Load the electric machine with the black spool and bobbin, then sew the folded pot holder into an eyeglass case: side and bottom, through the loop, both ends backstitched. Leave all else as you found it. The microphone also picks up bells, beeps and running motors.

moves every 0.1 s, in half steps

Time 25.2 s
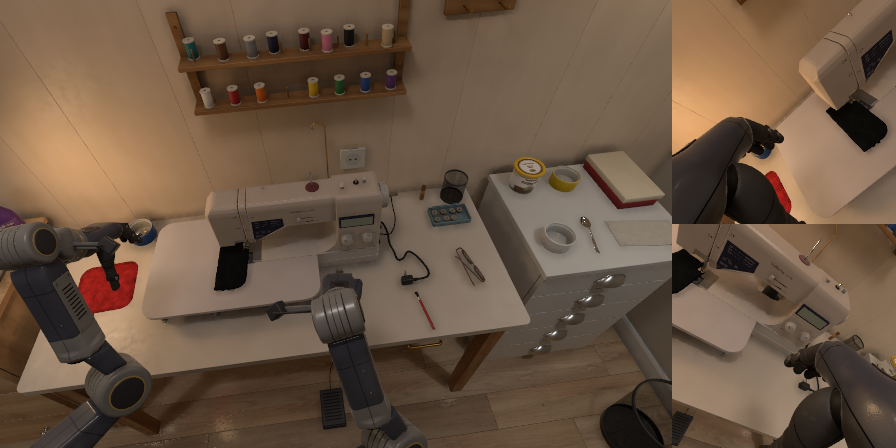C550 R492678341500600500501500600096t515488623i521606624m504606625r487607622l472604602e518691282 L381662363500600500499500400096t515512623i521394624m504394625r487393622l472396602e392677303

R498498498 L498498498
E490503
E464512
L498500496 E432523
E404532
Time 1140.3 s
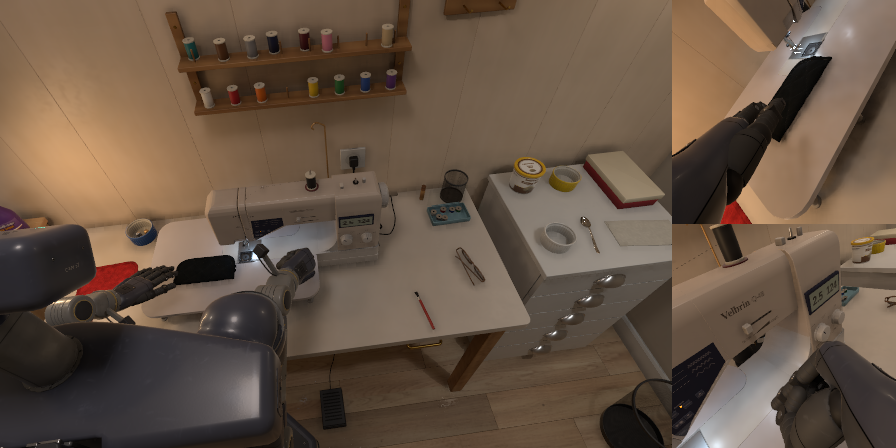C550 R461709397459566563584500555000t521544580i518547624m506543574r490540566l478538560e458717282 L366724368499600509462507408029t556396574i527357596m504347602r482355598l460377585e363720280

R517502490481496488500 L447490472496490502500
R515502492481496488500 L445490472496490502500
R513502493483498490500 L441492471496492502500
R511502495483498490500 L439492469498492502500
R508504497485498490500 L439494469498492502500
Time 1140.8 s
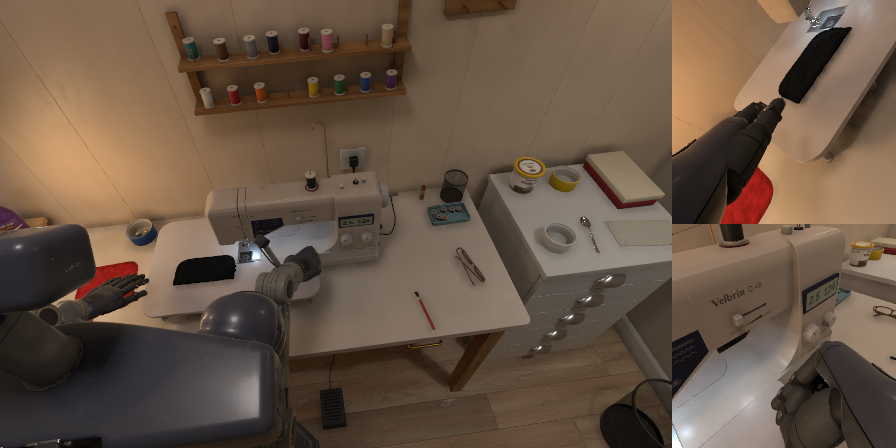C550 R465710395465580550582500557000t521544580i518547624m506543574r490540566l478538560e458720293 L350721360497600506470505405029t556396574i527357596m504347602r482355598l460377585e367719280

R506504497485498490500 L441496469496492502500
R504504496487496492500 L443498472496492502500
R504504496487496492500 L445498474496492502500
R504504496489498493500 L447500474496494502500
R500504498489498493500 L449498474498494502500
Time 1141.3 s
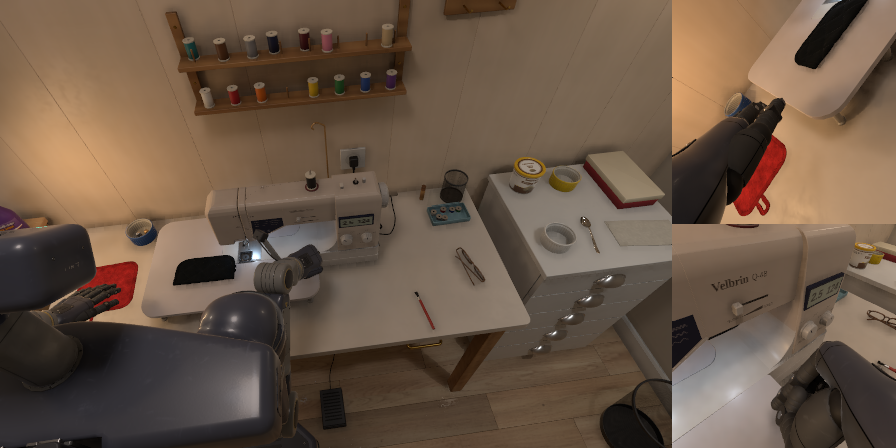C550 R466712394471587539581501559000t521544580i518547624m506543574r490540566l478538560e459721301 L335721353496600502477501403029t556396574i527357596m504347602r482355598l460377585e367720285

R500502500489498495500 L450498476498494502500
R502502500491500495500 L452502477498494502500
R502502500494500495500 L466502484
hold
R500498496
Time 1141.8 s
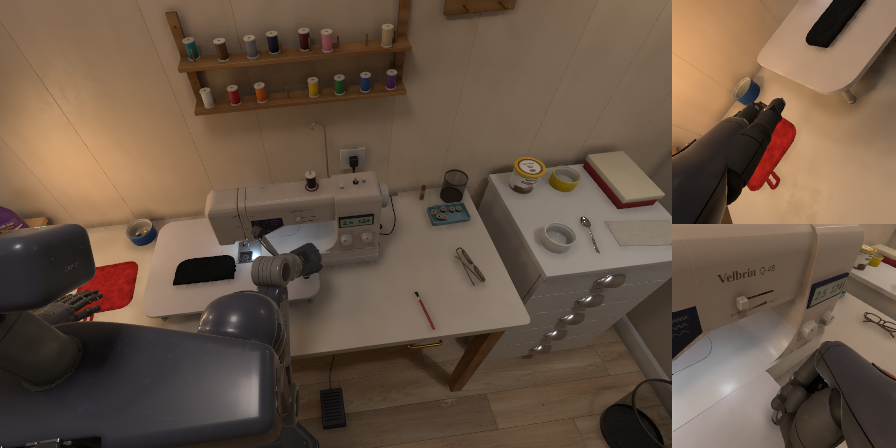C550 R466713395474591533580502559000t521544580i518547624m506543574r490540566l478538560e459722306 L326721349495600501480500402029t556396574i527357596m504347602r482355598l460377585e365721290

hold
hold
L500500498
Rt500500501i499502501
Rt500500510i499508502
Rt497488533i497528504
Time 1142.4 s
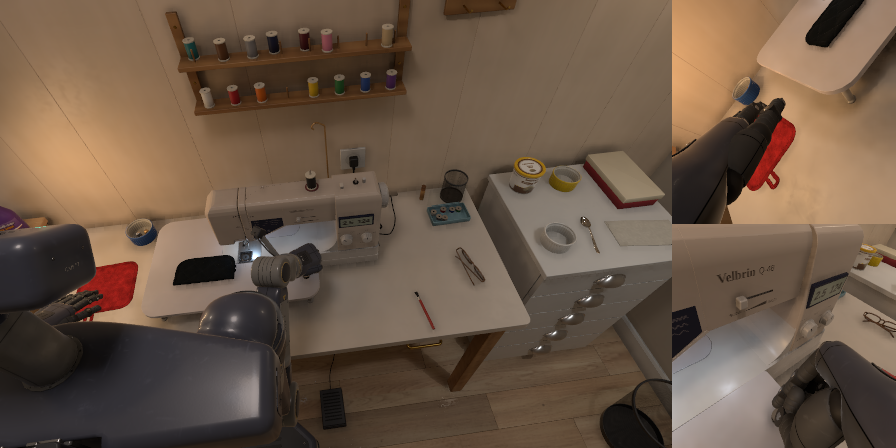C550 R466713394474591533580502559000t521544583i517550625m506543574r490540566l478538560e459722306 L326721349495600501480500402029t556396574i527357596m504347602r482355598l460377585e365721290

Rt495462542i498547501
Rt495450530i499546498l501501500
Rt497460510
Rt499480499i500512497
Rt500491498i500504499
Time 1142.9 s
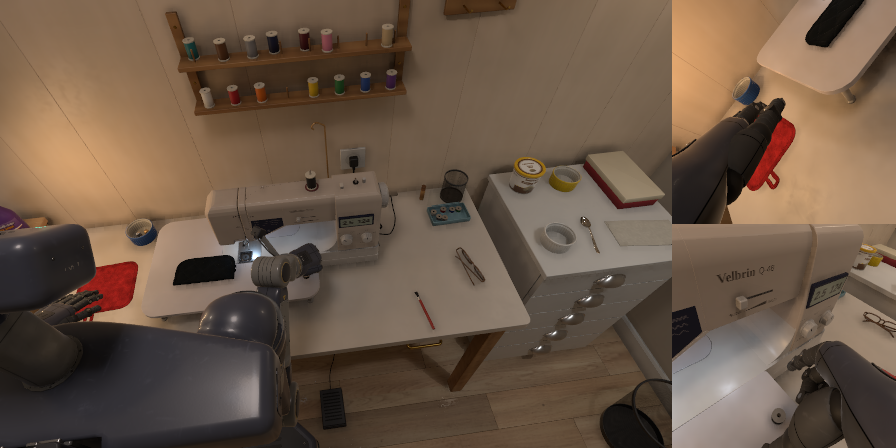C550 R466713394474591533581502559067t515492624i515604624m506543574r490540566l479539560e459722306 L326721349495600501480500402029t556396574i527357596m504347602r482355598l460377585e365721290

Rt500495499i500502500
Rt500497499i500501500
hold
R502502498t500510501i500494501
R504508498t500516501i500489501
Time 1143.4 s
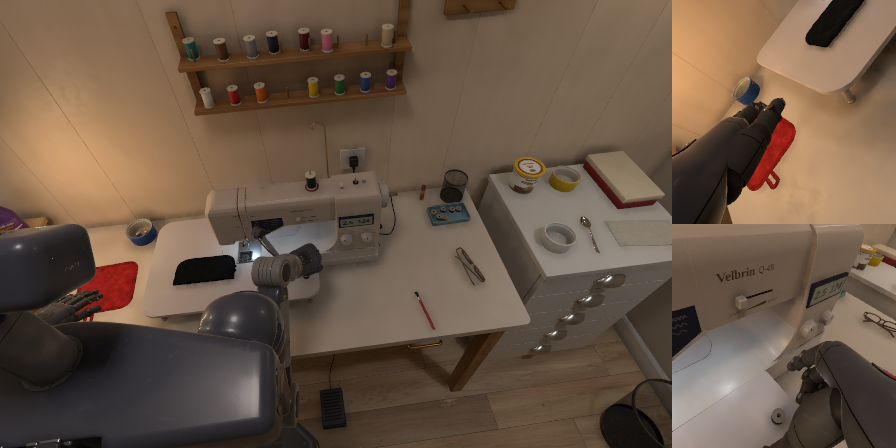C550 R466713394474591533580502559068t515491624i515603624m506543574r490540566l479539560e459722306 L326721349495600501480500402029t556396574i527357596m504347602r482355598l460377585e365721290

R506516499t500515501i500487501
R506520499t500512500i500487500
R506524499t500513500i500487500
R508528499500498500500t500514500i500488500
R508528499t500512500i500487500
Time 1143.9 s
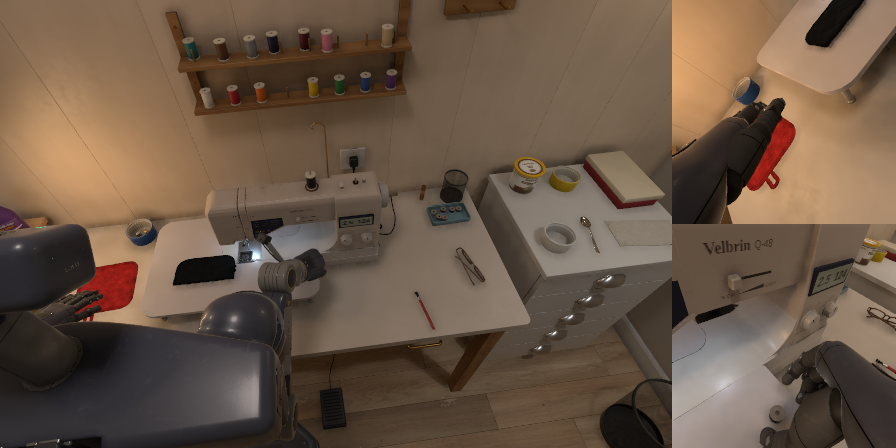C550 R468719395473591533580502560033t515514624i515581625m506543574r490540566l479539560e459721300 L326721349495600501480500402029t556396574i527357596m504347602r482355598l460377585e365721290

R508526499t500509500i500489500
R508524499t500501500i500497500m500500499r500500499l500500499
R506518499i500499500m500501500r500500499l500499500
R504512498t500499500i500499500m500500501
R502506498t500505499i500494499m500500499r500500499l500500499
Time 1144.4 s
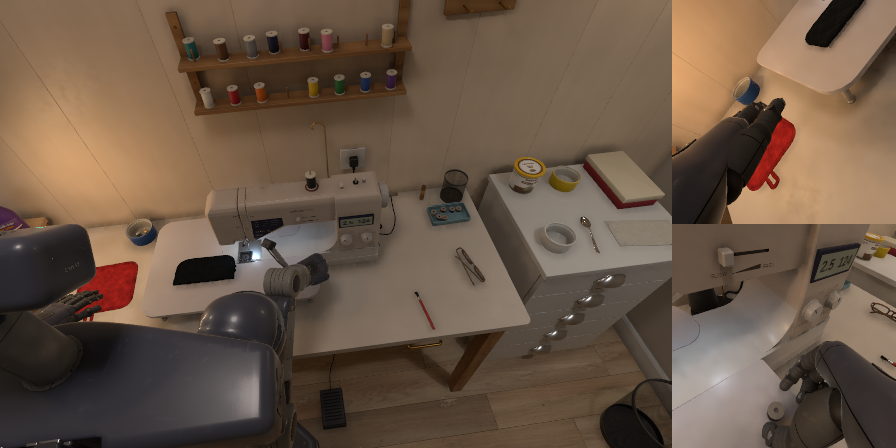C550 R470725395473591533580502560023t515520625i515572625m506544574r490540565l479538560e458721295 L326721349495600501480500402029t556396574i527357596m504347602r482355598l460377585e365721290

Rt500501500i500499500m500500501r500500501l500501500
Rt500505499i500496499m500500499r500501500l500501499
Rt499500500i500500501m500500501r500500501l501500501
R500500498t500502500i500498500l501500500
R500504498t500500501i500501500
R502508498
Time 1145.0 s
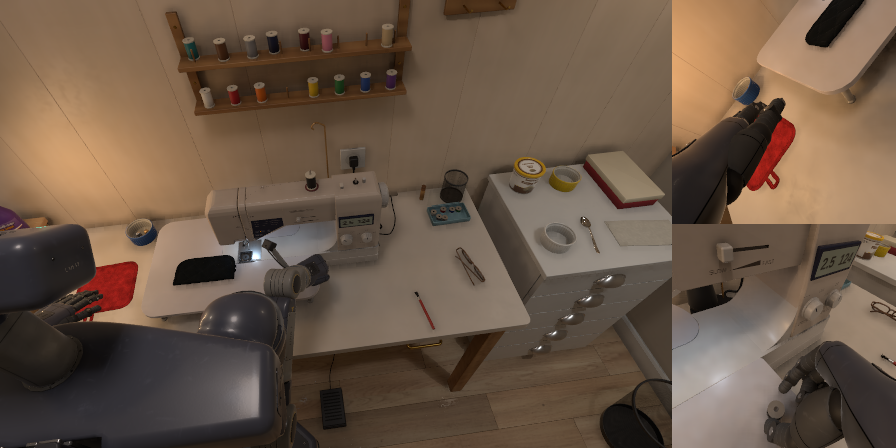C550 R470726395473591533580502560017t515524624i515569625m506543574r490540566l479539559e458720295 L326721349495600501480500402029t556396574i527357596m504347602r482355598l460377585e365721290

R500510498
R500512500
R500512500
R500508498
hold
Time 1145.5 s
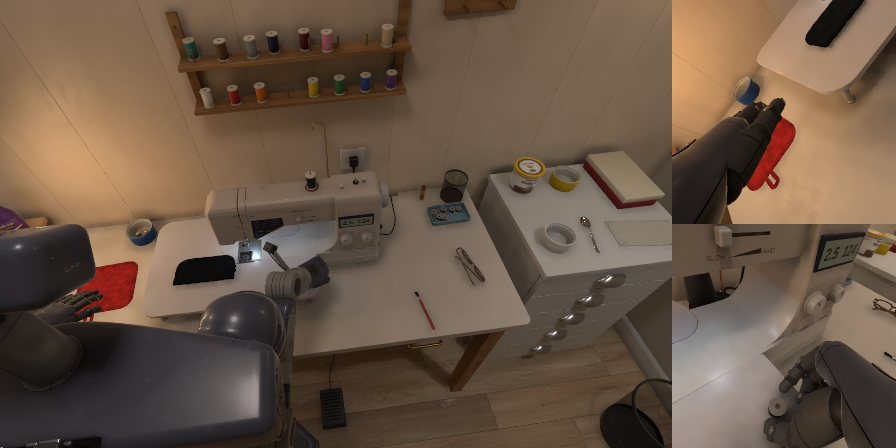C550 R470729395473591533580502560018t515524625i515570625m506543574r490540566l479539559e458720293 L326721349495600501480500402029t556396574i527357596m504347602r482355598l460377585e365721290

hold
Rt499499499
hold
Rt499505500i499497501
Rt500504500
R498500500t500504500i499495500
Rt500504500i500493499
Ri501493499
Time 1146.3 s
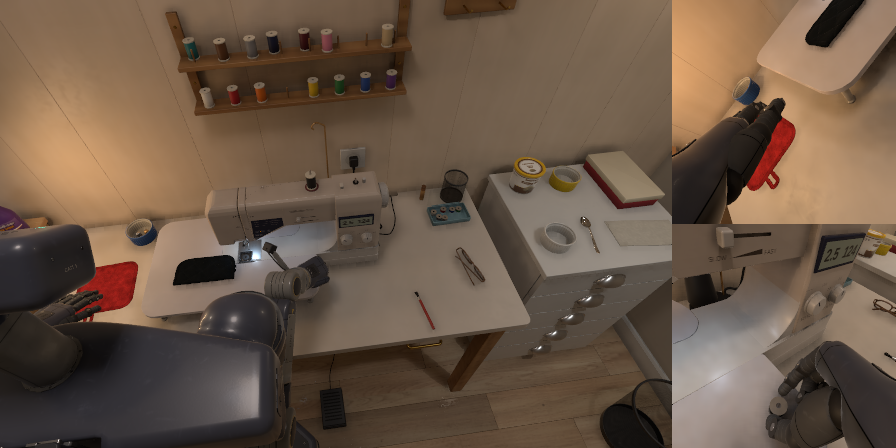C550 R470729395473591533580502560011t515529624i515565626m506543574r490540566l479539559e458720293 L326721349495600501480500402029t556396574i527357596m504347602r482355598l460377585e365721290

Rt500504500i501494500
Rt500499500i500499500
Rt500504499i500497499m500500499r500500499
Rt501507498i501494498m500500497r500500497l500500497
hold
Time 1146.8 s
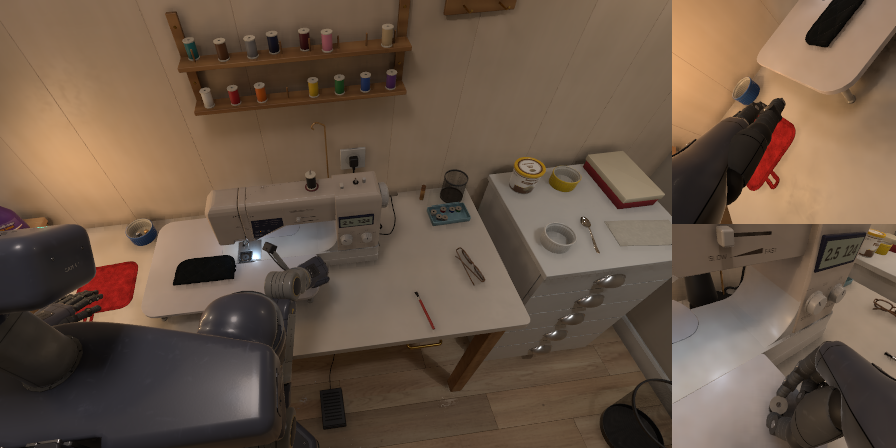C550 R470729395473591533580502560007t515531624i516562625m506544573r490540565l479539558e458720293 L326721349495600501480500402029t556396574i527357596m504347602r482355598l460377585e365721290

R500500498t500505499i500496499m500500497r500500497
Rt500504499i500497499m500500497r500500497l500500498
Rm500500497r500501498l500501498
Rm500500497
Rr499501499
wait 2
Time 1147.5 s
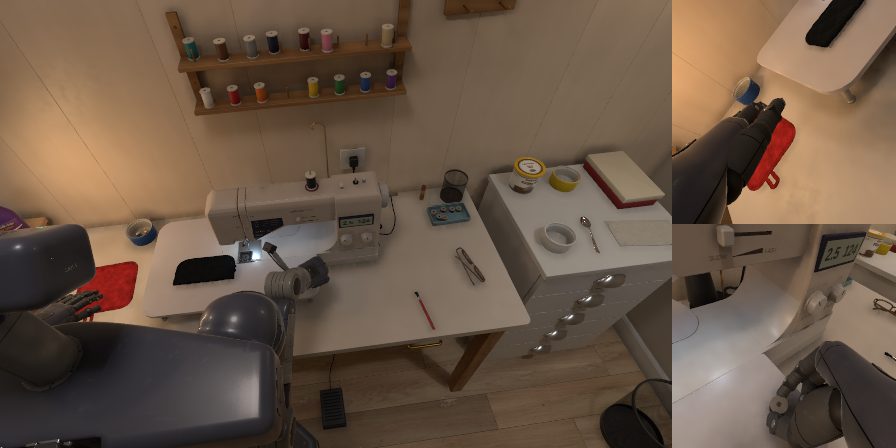C550 R470729395473591533580502560007t515531624i515562625m506544568r490541560l478540555e458720293 L326721349495600501480500402029t556396574i527357596m504347602r482355598l460377585e365721290

R500496498
R500492498
R500490500
R500488500
R500482498
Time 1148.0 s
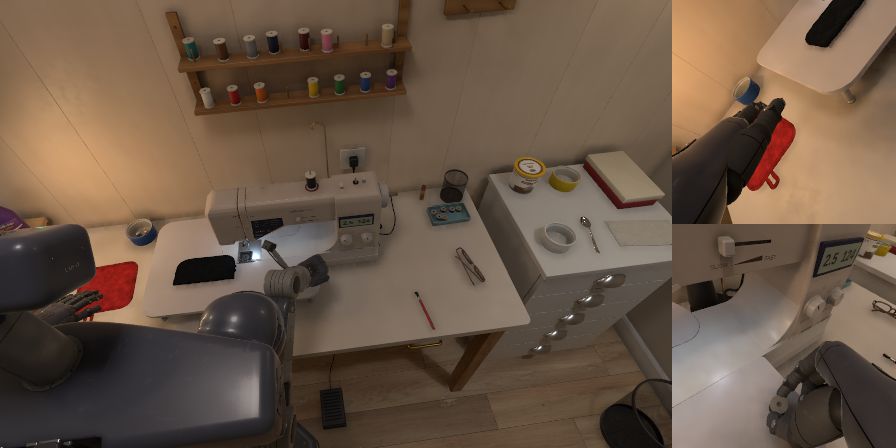C550 R470727395473591533580502560007t515531624i515562625m506544568r490541560l478540555e458720294 L326721349495600501480500402029t556396574i527357596m504347602r482355598l460377585e365721290

R500476498
R500474500
R500476500
R500484498
hold
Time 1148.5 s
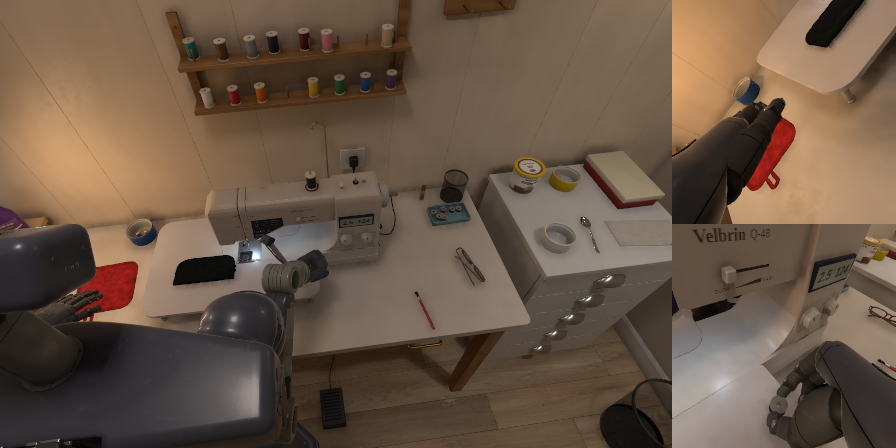C550 R470721395473591533580502560007t515531624i515562625m506544568r490541560l478540555e458721299 L326721349495600501480500402029t556396574i527357596m504347602r482355598l460377585e365721290

hold
hold
B497498500
B489491500
B478481499
B468472499
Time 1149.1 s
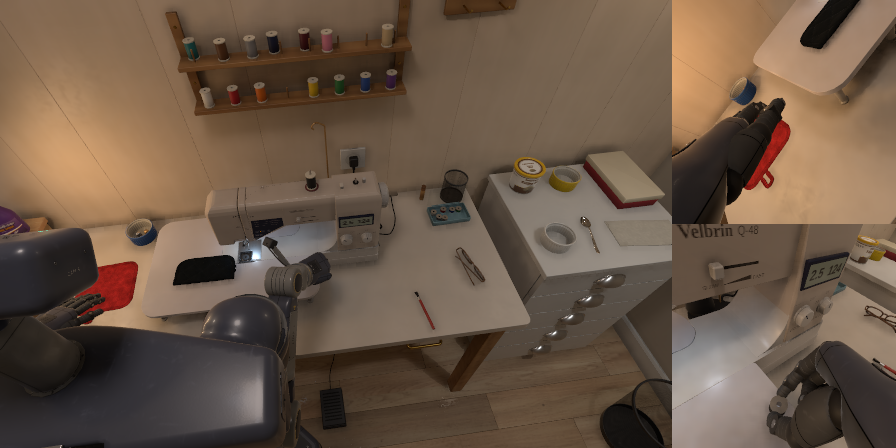C550 R473721392474591532580502560007t515531624i515562625m506544568r490541560l478540555e463721294 L330722345495600501480500402029t556396574i527357596m504347602r482355598l460377585e369721285

B461466499
B457463499
B456463499
B460466499
B466472499
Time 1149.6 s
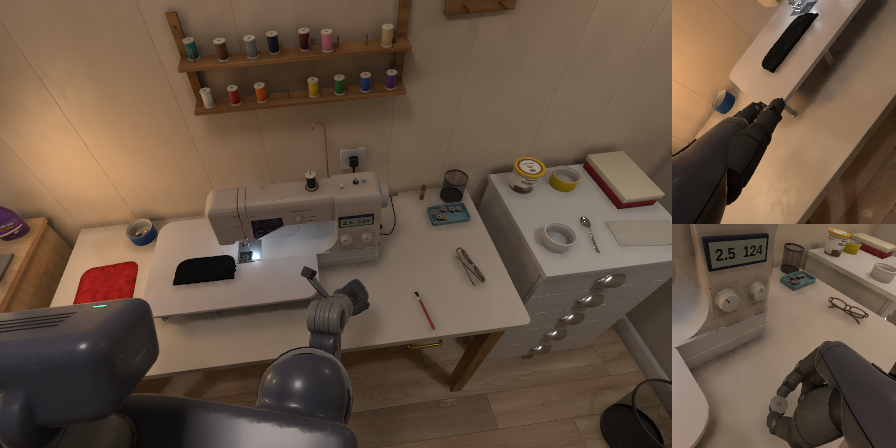C550 R497721370473591533580502560007t515531624i515562625m506544568r490541560l478540555e485721274 L353721324495600501480500402029t556396574i527357596m504347602r482355598l460377585e391721265

B475479499
B486488499
B496495500
B500493501
B500484502
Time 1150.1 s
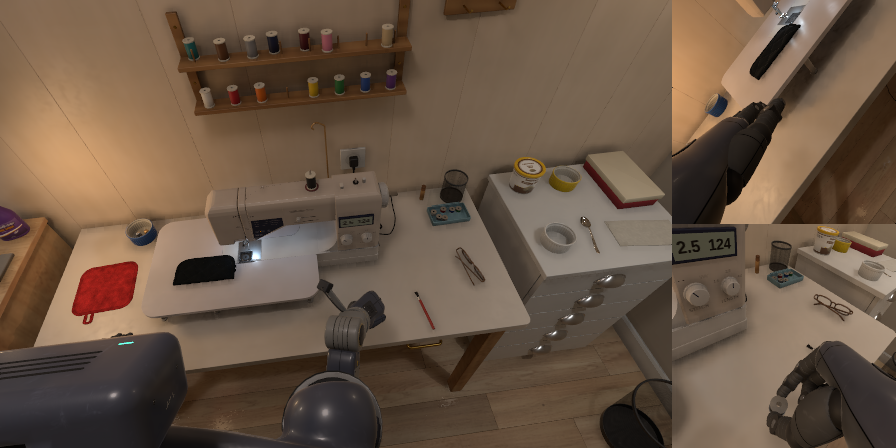C550 R504721364473591533580502560007t515531624i515562625m506544568r490541560l478540555e493721268 L361721318495600502479500402029t556396574i527357596m504347602r482355598l460377585e399721259

B499474503
B499466503
B498458504
B498451505
B498445506
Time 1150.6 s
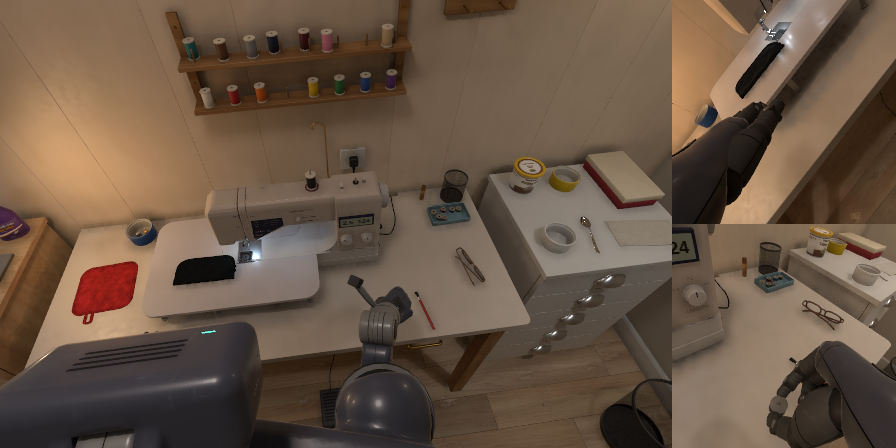C550 R523721367473591533580502561007t515531624i515562625m506544568r490541560l478540555e513721270 L380721319495600501481500402029t556396574i527357596m504347602r482355598l460377585e419721260

B498440506
B498436506
B498434507
B498432507
B498432507
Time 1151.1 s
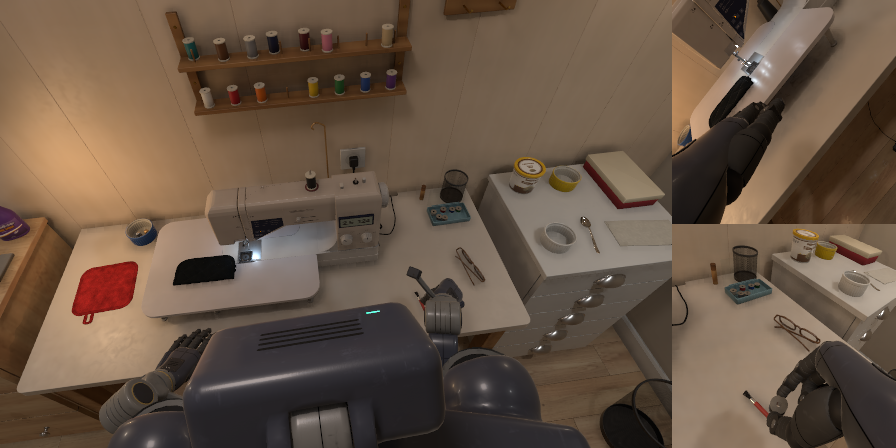C550 R556721372472591532578502563007t515531624i515562625m506544568r490541560l478540555e548721275 L414721321495600501483500401029t556396574i527357596m504347602r482355598l460377585e454721263

B498433507
B497435506
B497438506
B498443506
B499449505
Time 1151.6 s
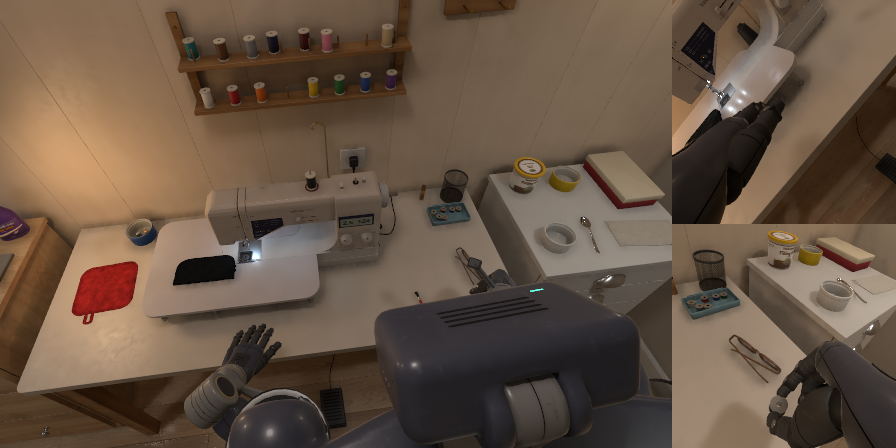C550 R588721378471591531576502565007t515531624i515562625m506544568r490541560l478540555e582721281 L448721323494600501486500401029t556396574i527357596m504347602r482355598l460377585e489721266

B499455504
B499462504
B499471504
B499480502
B499488501
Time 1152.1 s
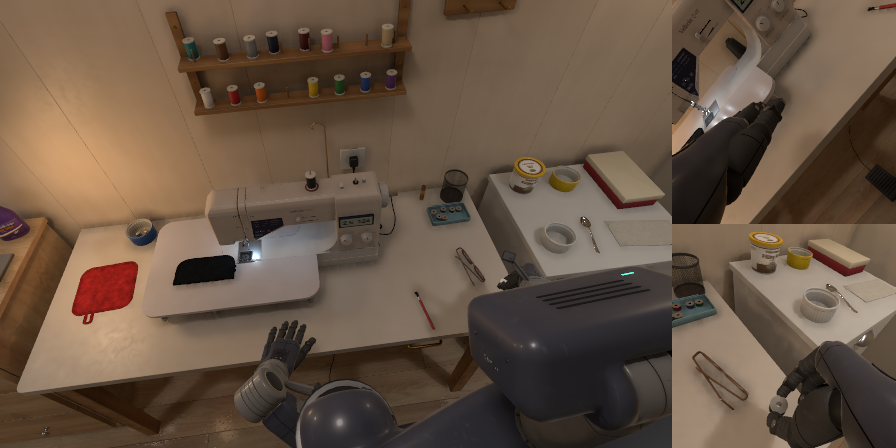C550 R606721382471591531575502566007t515531624i515562625m506544568r490541560l478540555e601721285 L466721325494600501487500401029t556396574i527357596m504347602r482355598l460377585e508721269

B501494501
B509490502
B519478505
B528468508
B532463508
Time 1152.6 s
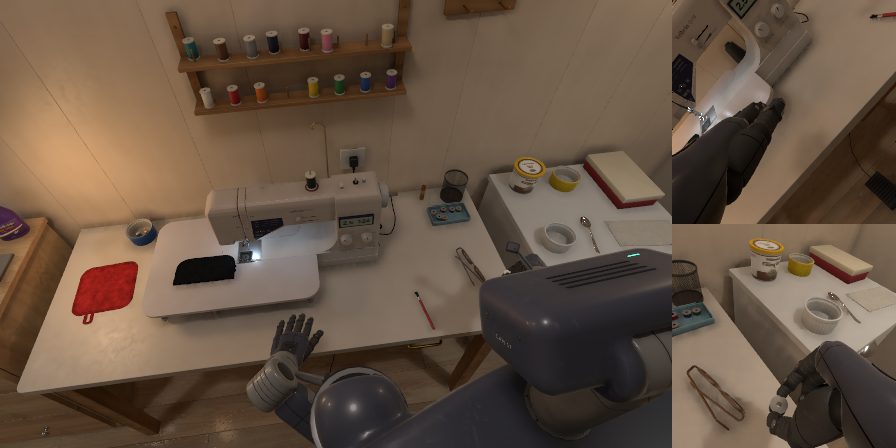C550 R611721390471591531574501567007t515531624i515562625m506544568r490541560l478540555e609721294 L472721332495600501489501401029t556396574i527357596m504347602r482355598l460377585e516721277

R507504506 B530465507
B522473506
B512486504
B508497501
B516502500
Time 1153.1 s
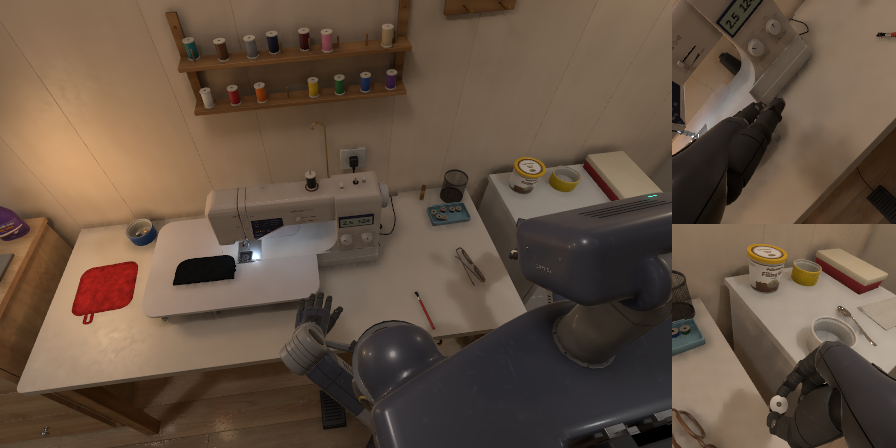C550 R619721405470591530573502568007t515531624i515562625m506544568r490541560l478540555e618721308 L481721344494600501490500400029t556396574i527357596m504347602r482355598l460377585e525721289

B530502500
L501502513498500500500 B541500500
B546499500
B543500500
L501498494 B533500500
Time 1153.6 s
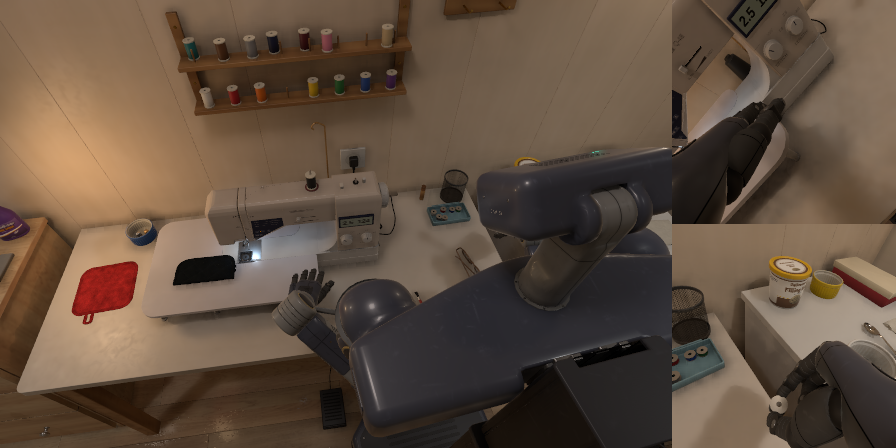C550 R614722427470591529573502568007t515531624i515562625m506544568r490541560l478540555e612721329 L476721366495600500491500400029t556396574i527357596m504347602r482355598l460377585e520721310

B518500500
hold
hold
hold
hold
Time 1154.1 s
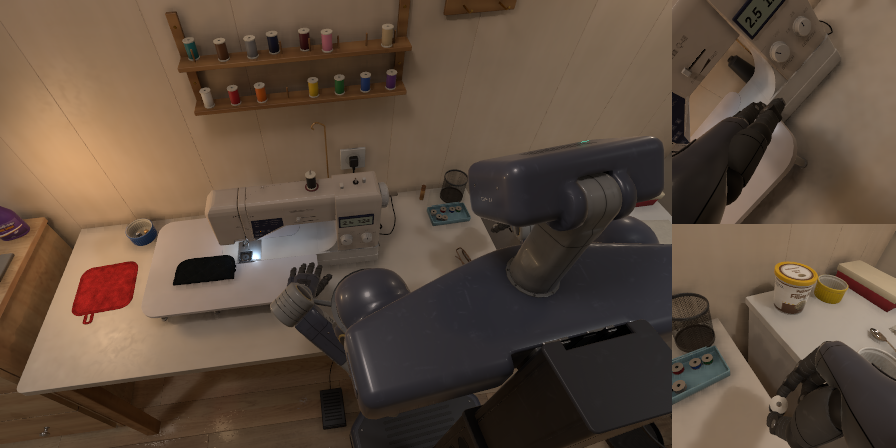C550 R613721429470590530573502568007t515531624i515562625m506544568r490541560l478540555e611721332 L475721368495600501491500400029t556396574i527357596m504347602r482355598l460377585e519721314

hold
hold
hold
hold
hold
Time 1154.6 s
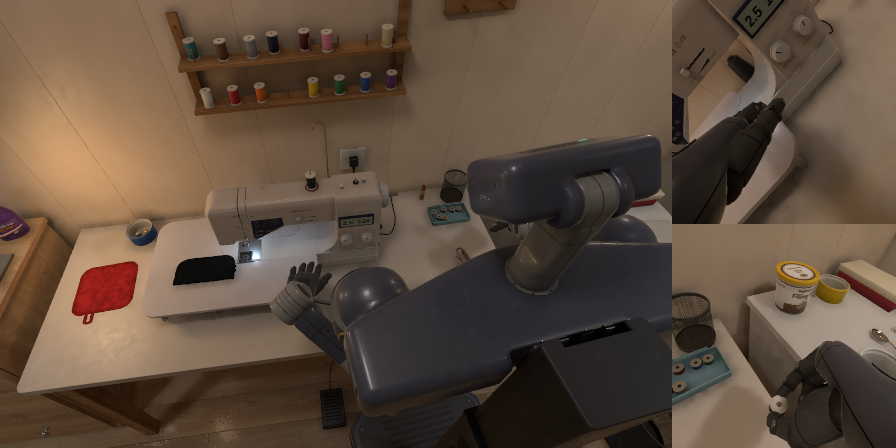C550 R612721430470591530573502568007t515531624i515562625m506544568r490541560l478540555e611721333 L475721369495600501491500400029t556396574i527357596m504347602r482355598l460377585e519721314

hold
R493500515500506500500
R484500527500512500500
R480502535500514500500
R479504538500516500500
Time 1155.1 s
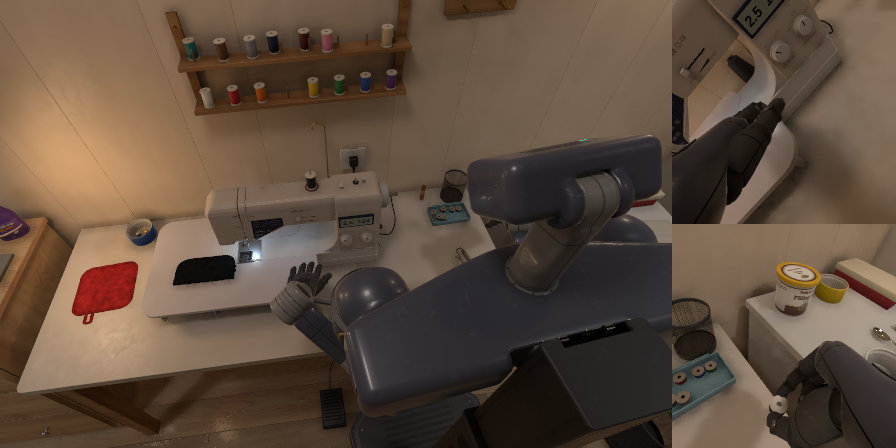C550 R610722435472591532578502563007t515531624i515562625m506544568r490541560l478540555e612722339 L475721369495600501491500400029t556396574i527357596m504347602r482355598l460377585e519721314

R478506544500520500500
R477510548500522500500
R475514550500522500500
R475518550502524500500
R478522546502524500500
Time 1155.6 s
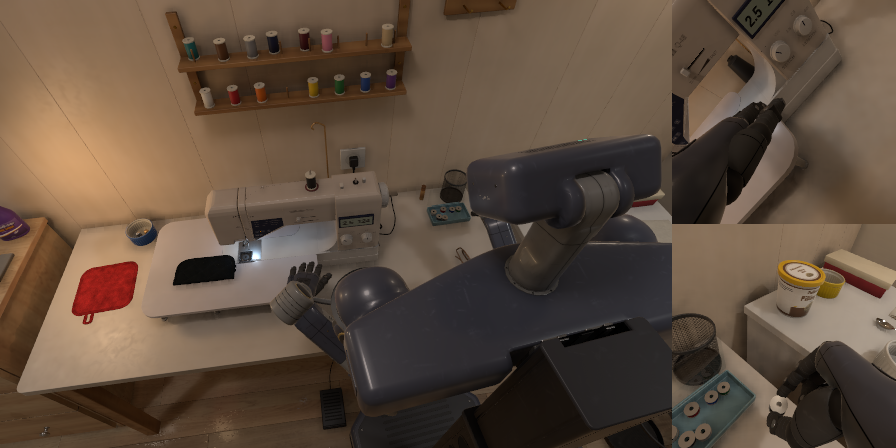C550 R603725449479591537589502545007t515531624i515562625m506544568r490541560l478540555e609721355 L475721369495600501491500400029t556396574i527357596m504347602r482355598l460377585e519721314

R478524542500522500500
R481526539500518500500
R484528535500512500500
R487532530500506500500
R488534526500504500500
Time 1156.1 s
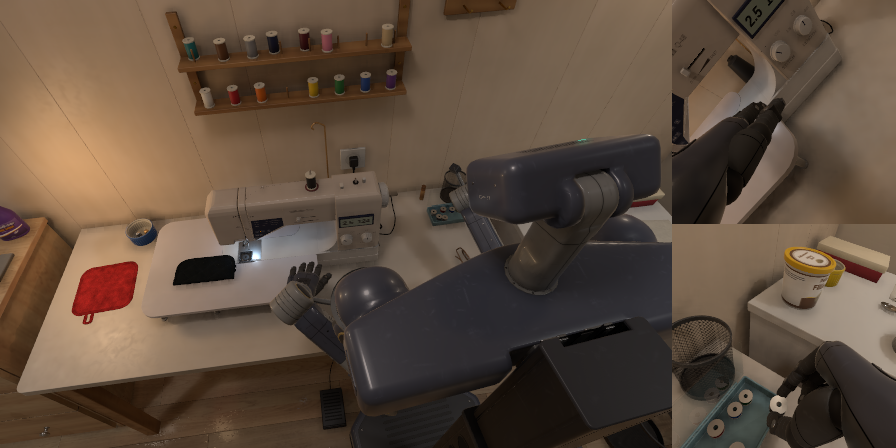C550 R598733460485591539595502532007t515531624i515562625m506544568r490541560l478540555e606719364 L475721369495600501491500400029t556396574i527357596m504347602r482355598l460377585e519721314

R489534520500506500500
R492528517
R498516510502502500500
R500504502
hold
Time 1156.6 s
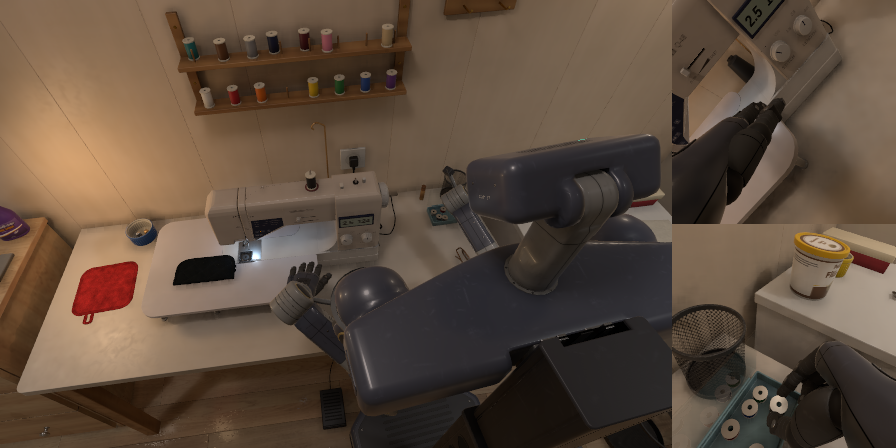C550 R596740464486591540596502528007t515531624i515562625m506544568r490541560l478540555e605718366 L475721369495600501491500400029t556396574i527357596m504347602r482355598l460377585e519721314

hold
R500508498
R502518500
R502520500
R500518498
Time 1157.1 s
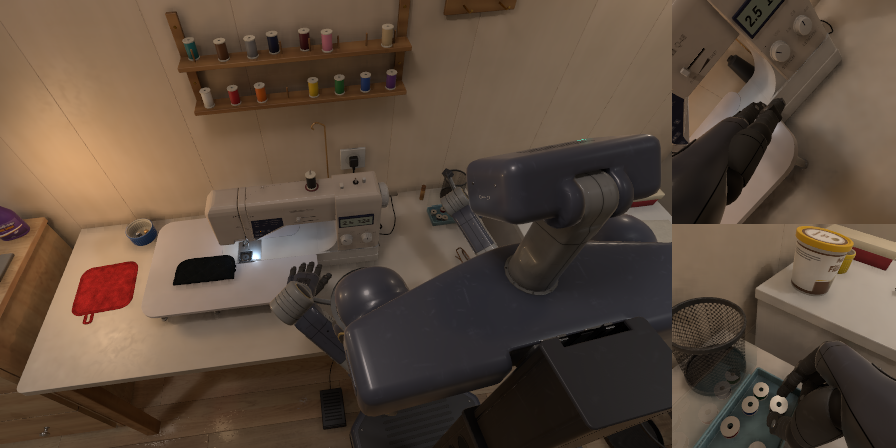C550 R596743465486591540596502529007t515531624i515562625m506544568r490541560l478540555e605718366 L475721369495600501491500400029t556396574i527357596m504347602r482355598l460377585e519721314

R500514498
R500508498
R500506498
R498506500
R500504500
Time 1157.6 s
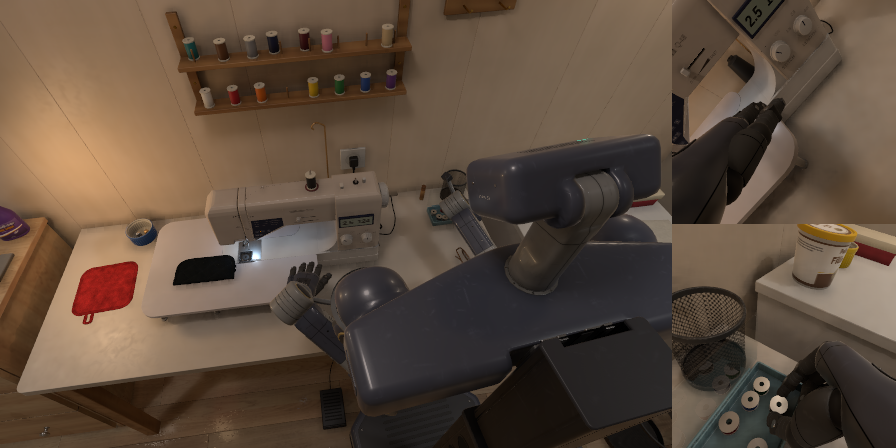C550 R596746464486591540596502529007t515531624i515562625m506544568r490541560l478540555e606719365 L475721369495600501491500400029t556396574i527357596m504347602r482355598l460377585e519721314

Rt501504499i500496499
hold
R500498498
hold
R500500498
hold
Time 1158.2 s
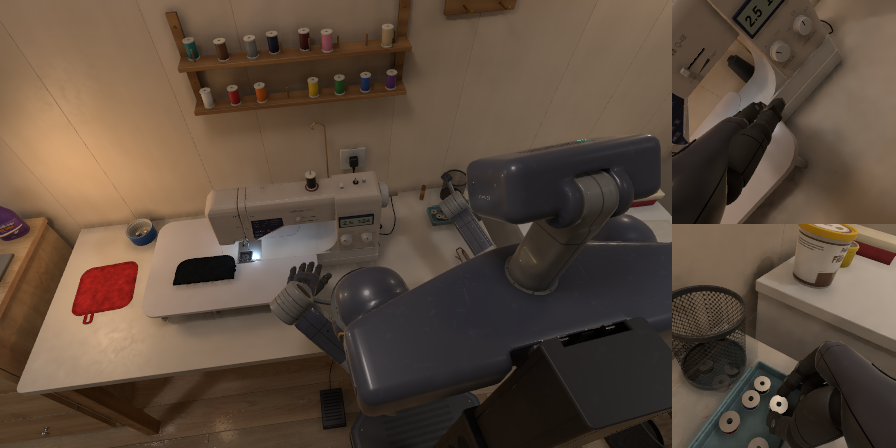C550 R596746465486591540596502529007t515531624i515562625m506544568r490541560l478540555e606719365 L475721369495600501491500400029t556396574i527357596m504347602r482355598l460377585e519721314

R500502498
hold
hold
R500500500
R502502500
hold
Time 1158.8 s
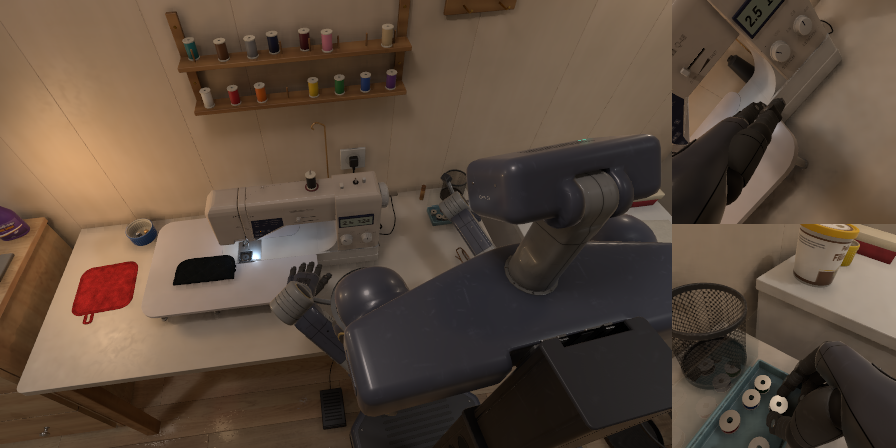C550 R596747465486591540596502529007t515531624i515562625m506544568r490541560l478540555e606719365 L475721369495600501491500400029t556396574i527357596m504347602r482355598l460377585e519721314

R500502498
hold
R500502498
R500502498
hold
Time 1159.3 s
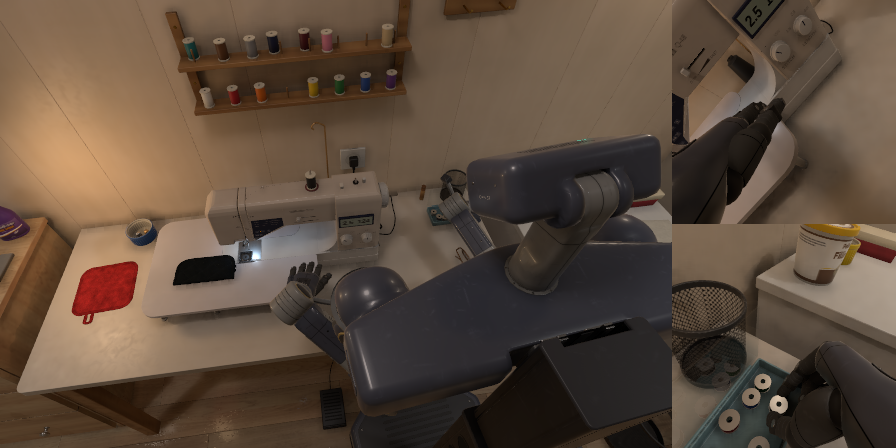C550 R596748465486590540596502529007t515531624i515562625m506544568r490541560l478540555e606719365 L475721369495600501491500400029t556396574i527357596m504347602r482355598l460377585e519721314

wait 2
R500500498
R500502498
R500504498
hold
R500498498
hold
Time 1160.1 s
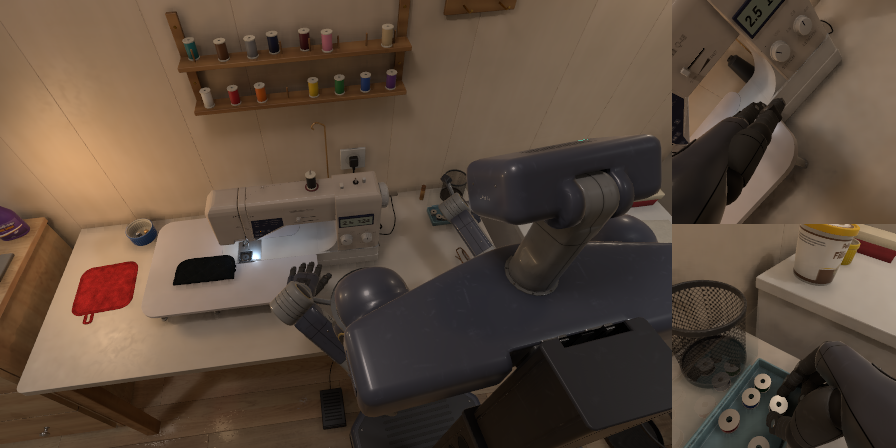C550 R596748464486590540596502529007t516531624i515562625m506544568r490541560l478540555e606719365 L475721369495600501491500400029t556396574i527357596m504347602r482355598l460377585e519721314

hold
hold
hold
hold
Rt500502500i500498500
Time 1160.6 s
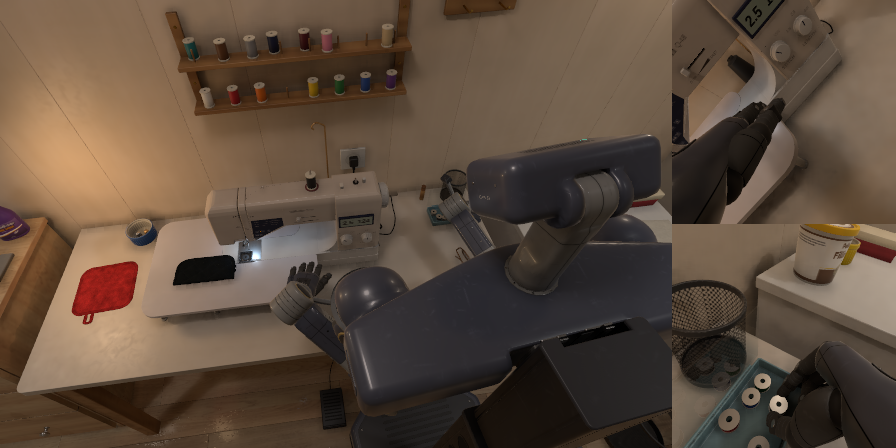C550 R596748465486591540596502529007t516531624i515562625m506544568r490541560l478540555e606719365 L475721369495600501491500400029t556396574i527357596m504347602r482355598l460377585e519721314

Rt500499500i500499500
Rt500499500i500502500
Rt500497500i500503500
Rt500497500i500504500
hold
